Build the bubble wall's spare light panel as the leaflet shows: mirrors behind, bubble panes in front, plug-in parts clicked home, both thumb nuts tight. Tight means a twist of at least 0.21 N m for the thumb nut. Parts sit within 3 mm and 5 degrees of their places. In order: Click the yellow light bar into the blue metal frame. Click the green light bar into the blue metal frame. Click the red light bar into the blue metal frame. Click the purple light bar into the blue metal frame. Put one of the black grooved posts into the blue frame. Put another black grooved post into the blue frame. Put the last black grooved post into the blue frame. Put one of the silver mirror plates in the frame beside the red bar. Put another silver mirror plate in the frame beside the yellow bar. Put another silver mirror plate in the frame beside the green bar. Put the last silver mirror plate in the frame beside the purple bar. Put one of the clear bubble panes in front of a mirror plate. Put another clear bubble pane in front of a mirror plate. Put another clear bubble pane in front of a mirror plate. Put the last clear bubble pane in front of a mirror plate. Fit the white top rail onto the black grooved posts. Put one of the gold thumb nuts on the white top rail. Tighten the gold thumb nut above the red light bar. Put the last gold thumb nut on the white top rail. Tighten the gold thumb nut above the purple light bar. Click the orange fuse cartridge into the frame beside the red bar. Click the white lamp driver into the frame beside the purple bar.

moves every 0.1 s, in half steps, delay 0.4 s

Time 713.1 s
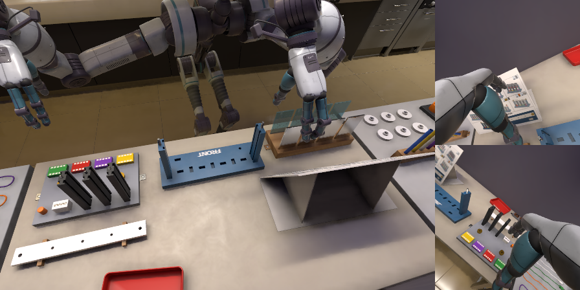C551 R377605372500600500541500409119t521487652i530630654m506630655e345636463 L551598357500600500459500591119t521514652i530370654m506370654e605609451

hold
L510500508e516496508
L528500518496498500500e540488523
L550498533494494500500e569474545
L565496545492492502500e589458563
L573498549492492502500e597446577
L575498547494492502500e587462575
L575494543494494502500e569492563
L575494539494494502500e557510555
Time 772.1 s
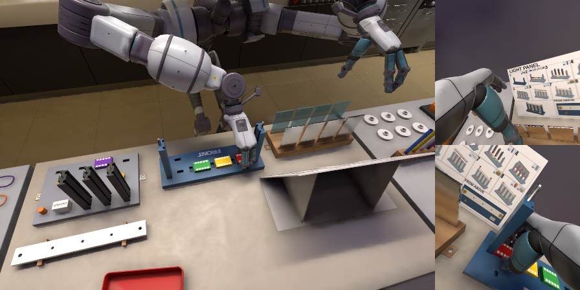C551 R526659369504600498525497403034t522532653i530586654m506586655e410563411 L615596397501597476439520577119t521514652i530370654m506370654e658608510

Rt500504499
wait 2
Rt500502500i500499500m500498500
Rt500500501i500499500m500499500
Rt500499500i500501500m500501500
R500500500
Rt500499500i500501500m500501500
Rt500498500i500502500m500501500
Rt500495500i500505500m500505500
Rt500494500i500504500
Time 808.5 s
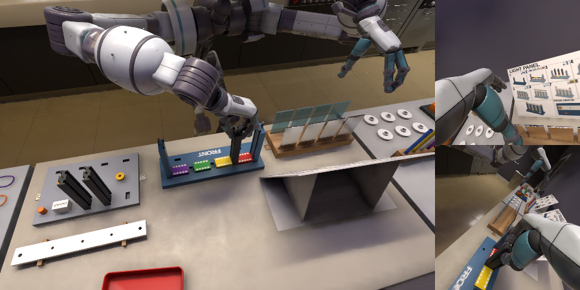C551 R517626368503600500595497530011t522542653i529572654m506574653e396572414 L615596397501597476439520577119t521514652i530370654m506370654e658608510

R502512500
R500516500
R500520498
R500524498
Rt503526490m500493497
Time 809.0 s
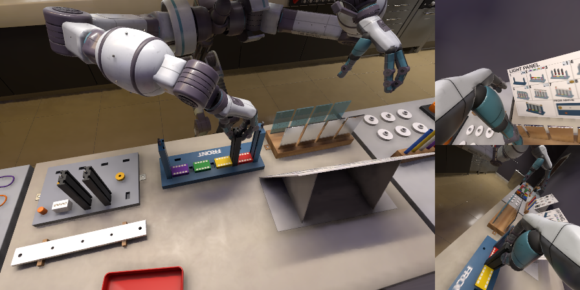C551 R517628368503600500596497529011t522542653i529572654m506573653e396573414 L615596397501597476439520577119t521514652i530370654m506370654e658608510

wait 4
R500516498t502520493i500489496m500494498
R500510498t501515495i500492497m500496499
R500504498t501512497i500493498m500497499
R502500498t501510498i500495499
R502496498t500509498i500496499m501497499
R500492500t500508498m501498500
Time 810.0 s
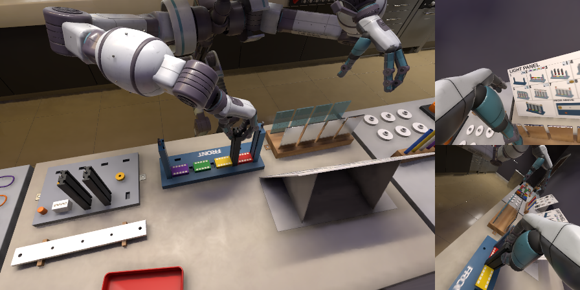C551 R517628368504600499596497529010t522542652i529572654m506574653e396573414 L615596398501597476439520577119t521514652i530370654m506370654e658608510

R500490500t500507498i500496499
R502490500t500506498i500497499
hold
hold
Rt500506499
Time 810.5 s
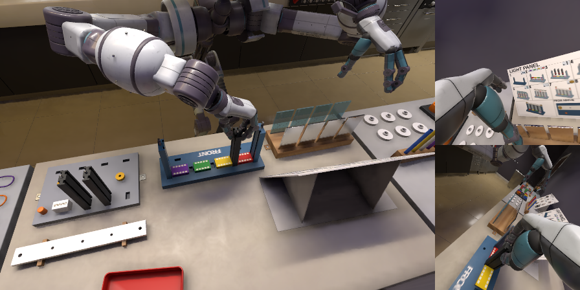C551 R517627368503600500596497529013t522541653i530574654m506575654e396572414 L615596397501597476439520577119t521514652i530370654m506370654e658608510

Rm500498499
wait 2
Rt500504498i500498499m500499499
Rt500502500i500499500m500499500
Rt500499500i500501500m500501500
hold
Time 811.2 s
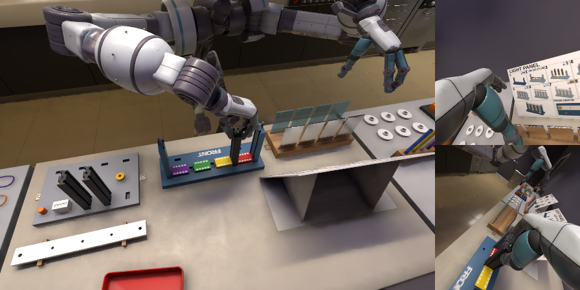C551 R517626368503600500596497529014t522540653i530574654m506575654e396572414 L615596397501597476439520577119t521514652i530370654m506370654e658608510

Rt500499500i500501500m500501500
Ri500501500m500502500
Rt500497500i500503500m500504500
Rt500494500i500507500m500507500
Rt500494500i500508500m500507500
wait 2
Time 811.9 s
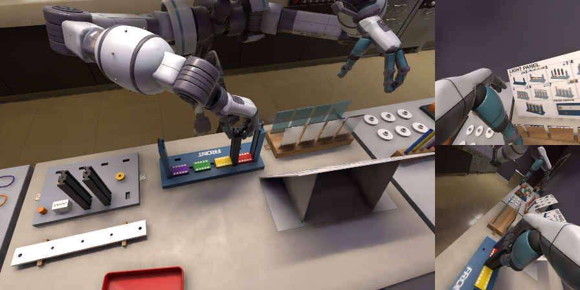C551 R518626368503600500596497529019t522538654i530576654m506578654e396572414 L615596397501597476439520577119t521514652i530370654m506370654e658608510

hold
R500498500
R500490502
R498478502
R492466496
R484454490
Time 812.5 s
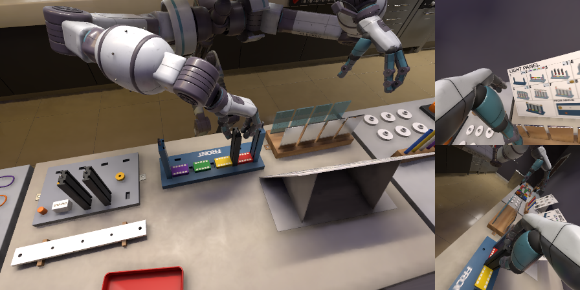C551 R517626368503600500596497529032t522532654i530584654m506584655e396572414 L615596397501597476439520577119t521514652i530370654m506370654e658608510

R472448480
R458450473502500500500
R440460465
R427470461502502500500
R417482461
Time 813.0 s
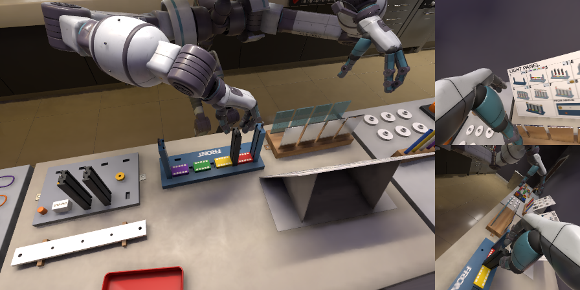C551 R515617366504600500596497529032t522532654i530584654m506585655e396570415 L615596397501597476439520577119t521514652i530370654m506370654e658608510

R410492465
R408498467
R406498467
R406496467
R408496467
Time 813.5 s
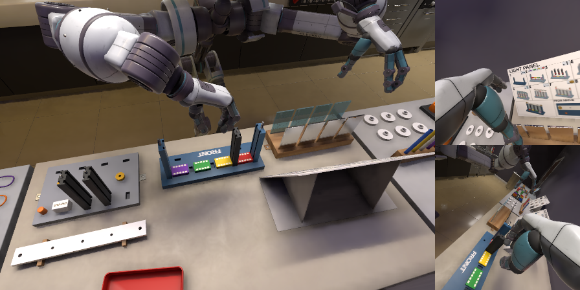C551 R494609356504600501596495528032t522532654i530584654m506585655e387572419 L615596397501597476439520577119t521514652i530370654m506370654e658608510

R408498467
R408500467
R406502467
R404504467
R404506467
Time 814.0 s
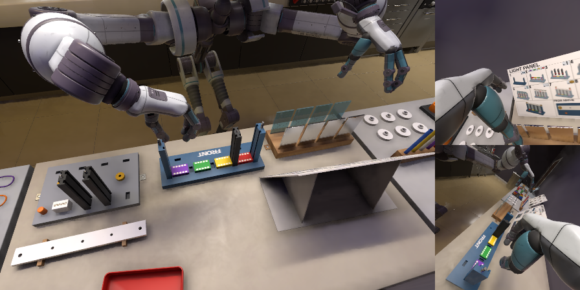C551 R471608348505600501596495528032t522532654i530584654m506585655e381575423 L615596397501597476439520577119t521514652i530370654m506370654e658608510

R408508469
R408508473
R406510475
R408518475
R418528475
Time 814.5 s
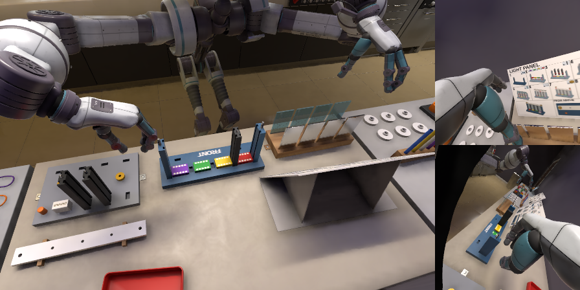C551 R445609339505600501596495528032t522532654i530584654m506585655e376579425 L615596397501597476439520577119t521514652i530370654m506370654e658608510

R436538477
R452542483
R470540490
R482540494e496522498
R492538498
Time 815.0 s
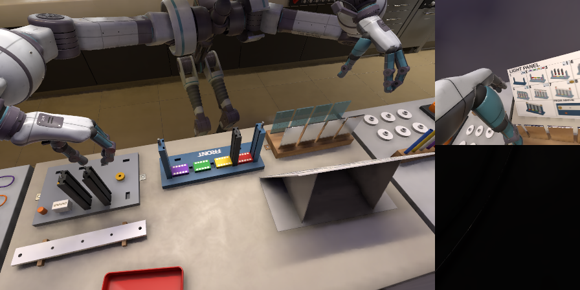C551 R421614332505600501596495528032t522532654i530584654m506585655e375581425 L615596397501597476439520577119t521514652i530370654m506370654e658608510

R496536500
R500526500
R500522502
R500514502
R500508500
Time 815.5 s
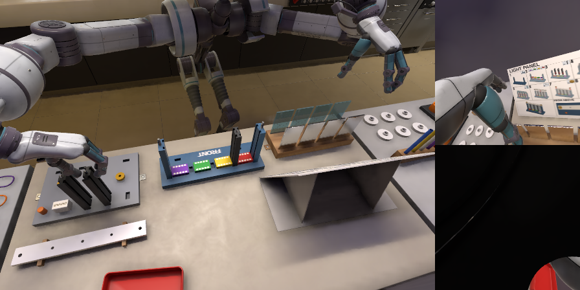C551 R415625330504600501596496528032t522532654i530584654m506585655e374586425 L615596397501597476439520577119t521514652i530370654m506370654e658608510

hold
hold
R500500500t500504500i500499500m500498500
Rt500507500i500496500m500495500
Rt499507499
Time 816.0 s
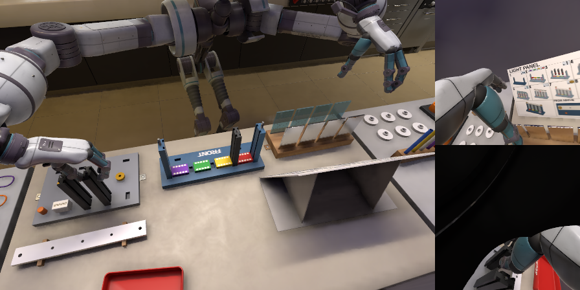C551 R415629330504600501596496528032t522532654i530584654m506585655e373588425 L615596397501597476439520577119t521514652i530370654m506370654e658608510

Rt499506499i500496500m500495500
Rt500505500i500496500m500495500
Rt500503500i500496500m500495500
Rt500503500i500496500m500495500
Rt500499500i500495500m500500499
Rt501510497i500495498m500497498
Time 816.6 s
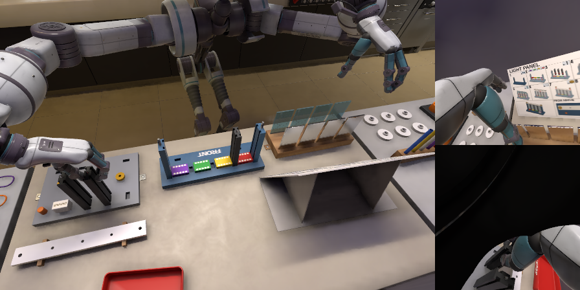C551 R415629330504600501596496528019t521540653i530580654m506578655e373588425 L615596397501597476439520577119t521514652i530370654m506370654e658608510

Rt502521493i499490496m500494497
Rt503530489i499485494m500491497
Rt503527489
Rt503526490i500484494m500490496
hold
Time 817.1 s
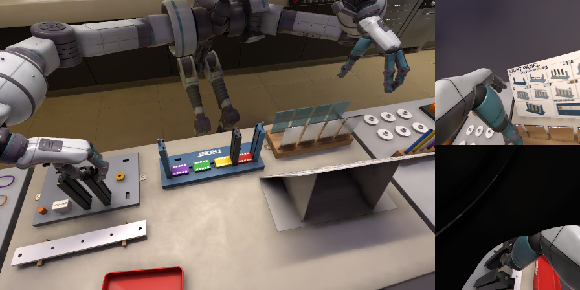C551 R415629330504600501596496528014t521541653i530575654m506576654e373588425 L615596397501597476439520577119t521514652i530370654m506370654e658608510

hold
R500496500
R500492498
R500484500
R500480500
R500478500
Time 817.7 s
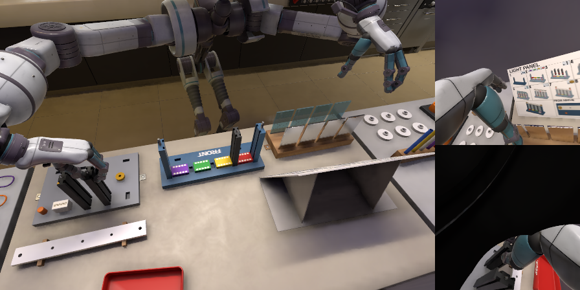C551 R415629330504600501596496528011t521544653i530575654m505576654e373588425 L615596397501597476439520577119t521514652i530370654m506370654e658608510

R502476500
R512478498
R526480498
R546484501
R564486503
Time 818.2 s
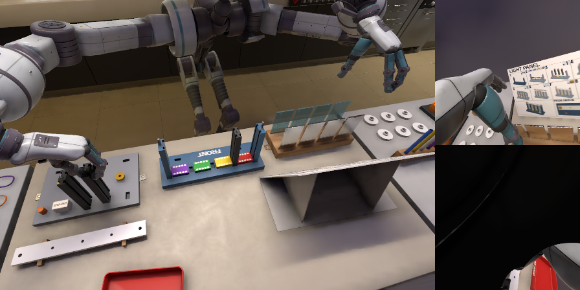C551 R415625330504600501596496528011t521544653i530575654m505576654e373587425 L615596397501597476439520577119t521514652i530370654m506370654e658608510

R578484503
R586482501
R588484503
R584488505
R582492507
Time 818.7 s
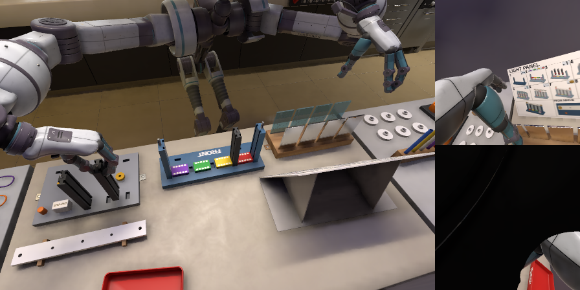C551 R429620330503600501596496528011t521544653i530575654m505576654e377583423 L615596397501597476439520577119t521514652i530370654m506370654e658608510

R582494507
R582494509
R586494513
R586496515
R586498515
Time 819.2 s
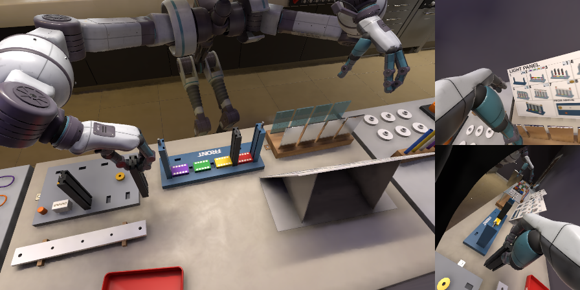C551 R450617331503600501596497528011t521544653i530575654m505576654e382580420 L615596397501597476439520577119t521514652i530370654m506370654e658608510

R586498519
R586498523
R584498525t502525491
R582498525
R578500527
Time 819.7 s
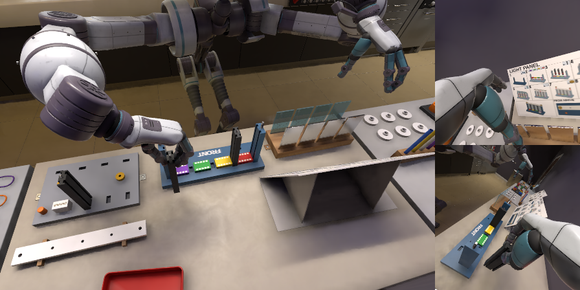C551 R476616336503600501596497528011t521544653i530575654m505576654e391576416 L615596397501597476439520577119t521514652i530370654m506370654e658608510

R572500529
R552502535
R529506542
R507508550
R493506552
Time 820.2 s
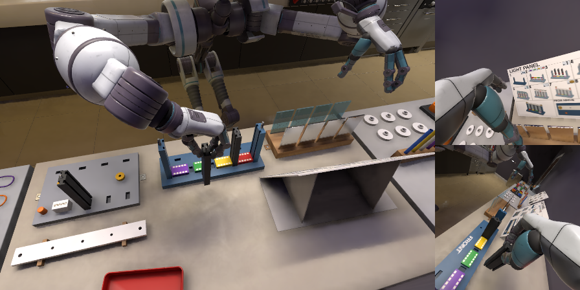C551 R498616343503600501596497528011t521543653i530575654m505576654e398572413 L615596397501597476439520577119t521514652i530370654m506370654e658608510

R487508552
R489510548
R494510536
R496510522
R496508514
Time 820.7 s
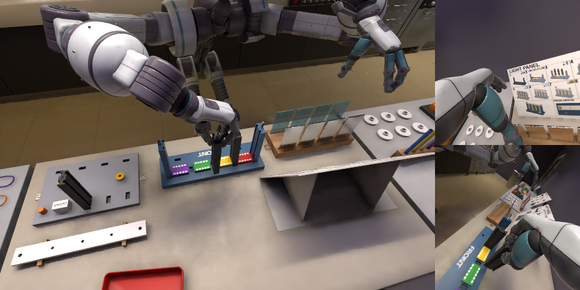C551 R501618355503600501596497528011t521543653i530575654m505576654e393572416 L615596397501597476439520577119t521514652i530370654m506370654e658608510

R498504508
R498502506
Rt501525490
hold
hold
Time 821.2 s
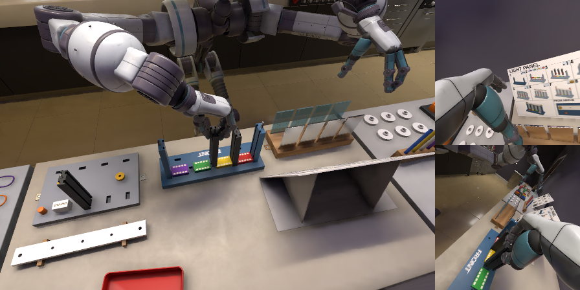C551 R499621362504600501596496528011t521543653i530575654m505576654e386574419 L615596397501597476439520577119t521514652i530370654m506370654e658608510

hold
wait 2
R500504502
R500508504
R500510502
R500508502
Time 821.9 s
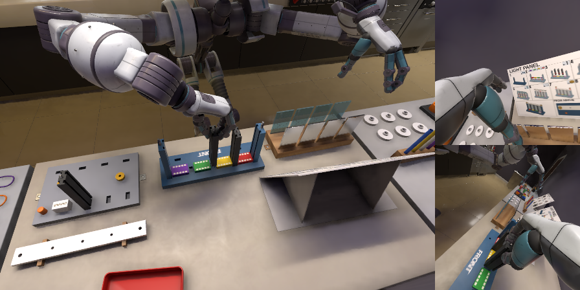C551 R499621363504600501596496528011t521544653i530575654m505576654e386574420 L615596397501597476439520577119t521514652i530370654m506370654e658608510

R500508502
R500506502
R500504502
hold
hold
